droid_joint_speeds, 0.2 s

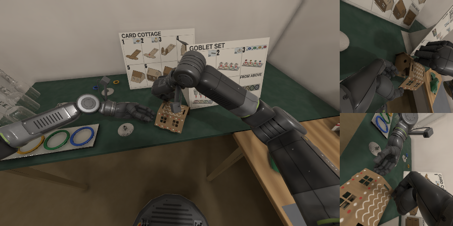R joints 82 15 -60 100 56 -80 -12, 537 48 118, 39 -14 -91, 23 97 -5, 0, tips 21 44 80, 19 39 120, 6 43 74, -10 40 66, -22 39 59. L joints 73 63 -74 108 121 -39 57, 468 110 81, -34 -92 -21, -81 17 56, 41, tips 14 -19 124, 21 -75 125, 4 -75 125, -13 -75 122, -27 -78 109. Torso joints 176. Base. Head 3 40. Camera 164 7 472, 64 4 -77, 5 -100 -1

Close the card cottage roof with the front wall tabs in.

[0.00, 0.00, 0.00, 0.00, 0.00, 0.00, 0.00, 1.00, 0.000, 0.000, 0.000, 0.000, 0.000, 0.000, 0.000, 0.000, 0.000, 0.000, 0.000, 0.000, 0.000, 0.000, 0.000, -0.02, 0.05, 0.06, -0.05, 0.09, -0.08, -0.10, 0.57, 0.000, 0.000, 0.000, 0.000, 0.000, 0.000, 0.000, 0.000, 0.000, 0.000, 0.000, 0.000, 0.000, 0.000, 0.000, 0.000, 0.000, 0.000, 0.00, 0.00, 0.00]
